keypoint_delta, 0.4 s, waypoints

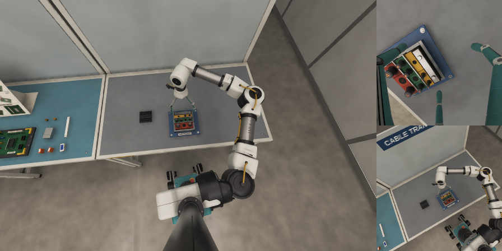R -45 852 476, 0 100 0, 81 0 59, 160, tips 0 -87 200, 75 43 200, -74 43 200. Base. Camera 945, 0 93 36, 100 0 0

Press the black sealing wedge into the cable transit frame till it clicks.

R501526500504500503497500498t500500500i500500500m500500500 B500500500
